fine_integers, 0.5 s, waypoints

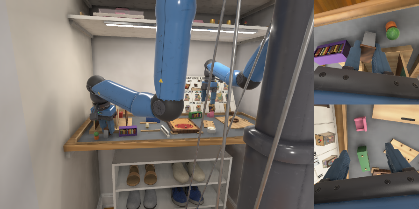R 600 -164 123, -1 0 -100, -96 -28 1, 76. L 357 429 42, 29 -12 -95, 41 91 1, 27. Base. Camera -384 322 328, 96 -15 -22, -15 -99 2
60026,-16399,12322,25045,-18880,-89,7600,35714,42902,4223,5892,27689,-807,2692,0,0,0

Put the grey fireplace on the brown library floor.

60048,-16362,12324,25042,-18877,-89,7600,35734,42838,8071,5884,27682,-835,2226,10,-1,0
